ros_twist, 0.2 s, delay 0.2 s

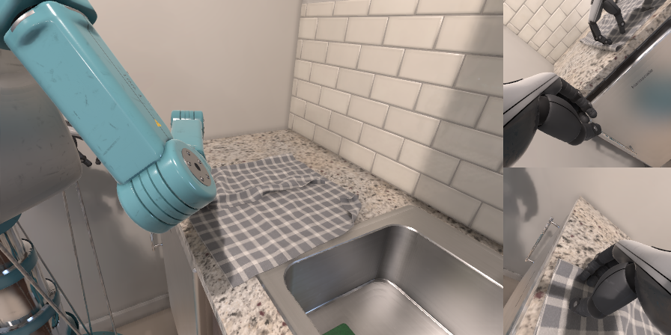R 344 -255 934, 0 1 -100, 87 50 0, 32, tips 15 23 125, 21 70 125, 4 70 125. L 308 32 954, 12 -13 -98, -66 73 -18, 10, tips 15 -34 124, 21 -59 125, 4 -60 125. Camera -243 -619 1324, 85 25 -46, 30 -95 5

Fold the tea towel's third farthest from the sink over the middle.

right_twist: {linear: {x: 0.000, y: 0.001, z: -0.007}, angular: {x: 0.00, y: 0.00, z: 0.00}}
right_gripper: {position: 0.032}
right_thumb: {thumb_x: 0.000, thumb_y: 0.000, thumb_z: 0.000}
right_index: {index_x: 0.000, index_y: 0.000, index_z: 0.000}
right_middle: {middle_x: 0.000, middle_y: 0.000, middle_z: 0.000}
left_twist: {linear: {x: 0.000, y: 0.000, z: 0.000}, angular: {x: 0.00, y: 0.00, z: 0.00}}
left_gripper: {position: 0.010}
left_thumb: {thumb_x: 0.000, thumb_y: 0.000, thumb_z: 0.000}
left_index: {index_x: 0.000, index_y: 0.000, index_z: 0.000}
left_middle: {middle_x: 0.000, middle_y: 0.000, middle_z: 0.000}
